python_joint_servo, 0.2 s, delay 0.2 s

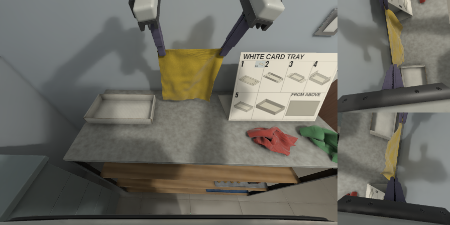R joints 131 35 -116 78 -62 75 -53, 587 -197 1187, 34 17 -93, 94 -2 34, 2. L joints 122 14 -102 67 -69 78 -40, 592 25 1186, 34 -18 -92, -94 2 -35, 2. Torso joints 386. Base. Head 0 49. Camera 148 0 1352, 66 0 -75, 0 -100 0
right.servo_j([2.294, 0.618, -2.024, 1.363, -1.085, 1.316, -0.927])
right.gripper.move(0.002)
left.servo_j([2.135, 0.238, -1.785, 1.177, -1.208, 1.357, -0.700])
left.gripper.move(0.002)
torso.move(0.386)
base.move(0.000, 0.000, 0.000)
head.move(0.000, 0.848)

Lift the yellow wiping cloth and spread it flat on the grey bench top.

right.servo_j([2.306, 0.630, -2.022, 1.390, -1.080, 1.329, -0.911])
right.gripper.move(0.001)
left.servo_j([2.141, 0.247, -1.778, 1.193, -1.192, 1.376, -0.689])
left.gripper.move(0.000)
head.move(0.003, 0.847)
